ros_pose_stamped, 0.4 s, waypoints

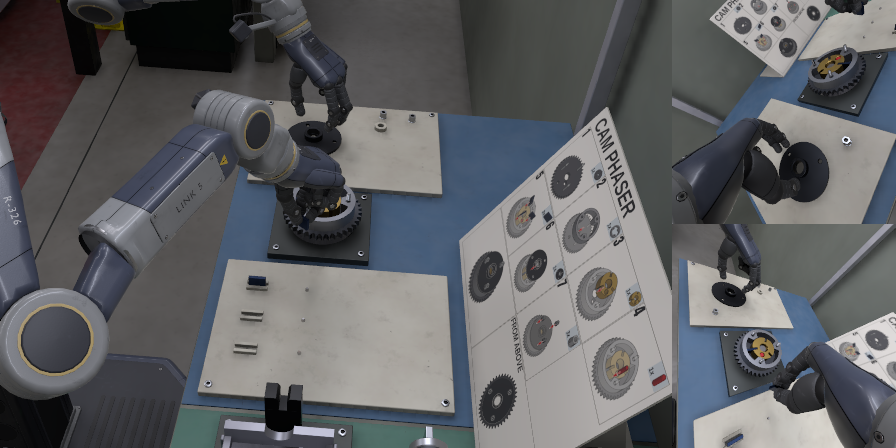R 427 -38 103, 0 0 -100, 71 70 0, 0, tips 14 37 125, 23 51 126, 7 53 125, -10 41 56, -22 42 51. L 422 262 51, 0 0 -100, -87 49 0, 47, tips 15 -16 124, 24 -78 125, 6 -78 125, -10 -40 66, -21 -39 60. Base. Camera 487 -793 802, -1 73 -69, 100 6 4
right_pose: {position: {x: 0.4265, y: -0.0377, z: 0.1030}, orientation: {x: -0.385, y: -0.923, z: 0.000, w: 0.002}}
right_gripper: {position: 0.0001}
right_thumb: {thumb_x: 0.0142, thumb_y: 0.0368, thumb_z: 0.1247}
right_index: {index_x: 0.0233, index_y: 0.0505, index_z: 0.1257}
right_middle: {middle_x: 0.0065, middle_y: 0.0533, middle_z: 0.1253}
right_ring: {ring_x: -0.0098, ring_y: 0.0415, ring_z: 0.0564}
right_little: {little_x: -0.0217, little_y: 0.0415, little_z: 0.0509}
left_pose: {position: {x: 0.4220, y: 0.2623, z: 0.0510}, orientation: {x: -0.503, y: 0.864, z: 0.000, w: 0.002}}
left_gripper: {position: 0.0470}
left_thumb: {thumb_x: 0.0146, thumb_y: -0.0157, thumb_z: 0.1244}
left_index: {index_x: 0.0235, index_y: -0.0777, index_z: 0.1254}
left_middle: {middle_x: 0.0060, middle_y: -0.0777, middle_z: 0.1251}
left_ring: {ring_x: -0.0097, ring_y: -0.0402, ring_z: 0.0661}
left_little: {little_x: -0.0211, little_y: -0.0394, little_z: 0.0598}
base: {forward: 0.0000, left: 0.0000, turn_left: 0.000}

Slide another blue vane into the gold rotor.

right_pose: {position: {x: 0.4534, y: 0.0141, z: 0.0980}, orientation: {x: -0.512, y: -0.859, z: 0.002, w: 0.000}}
right_gripper: {position: 0.0000}
right_thumb: {thumb_x: 0.0181, thumb_y: 0.0519, thumb_z: 0.1197}
right_index: {index_x: 0.0220, index_y: 0.0460, index_z: 0.1232}
right_middle: {middle_x: 0.0059, middle_y: 0.0474, middle_z: 0.1225}
right_ring: {ring_x: -0.0099, ring_y: 0.0430, ring_z: 0.0557}
right_little: {little_x: -0.0210, little_y: 0.0407, little_z: 0.0513}
left_pose: {position: {x: 0.4218, y: 0.2625, z: 0.0507}, orientation: {x: -0.503, y: 0.864, z: -0.001, w: 0.002}}
left_gripper: {position: 0.0467}
left_thumb: {thumb_x: 0.0147, thumb_y: -0.0157, thumb_z: 0.1244}
left_middle: {middle_x: 0.0060, middle_y: -0.0778, middle_z: 0.1250}
left_little: {little_x: -0.0217, little_y: -0.0392, little_z: 0.0590}
base: {forward: 0.0003, left: -0.0008, turn_left: 0.000}
